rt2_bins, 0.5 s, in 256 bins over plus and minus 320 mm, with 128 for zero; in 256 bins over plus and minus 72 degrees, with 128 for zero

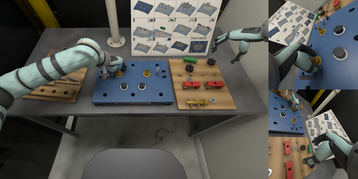R 481 -316 194, 0 0 -100, 76 65 -1, 60, tips 13 3 104, 18 76 105, 3 76 105. L 511 71 53, 0 0 -100, -71 70 -1, 36, tips 12 -15 104, 20 -64 105, 6 -64 105. Base. Head 0 50. Camera 157 -1 510, 50 0 -87, 0 -100 0

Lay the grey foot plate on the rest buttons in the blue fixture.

0 128 128 128 128 128 128 65 128 128 128 128 128 128 128 128 128 128 128 137 128 128 128 138 128 128 128 128 128 128 128 128 128 128 128 128 128 128
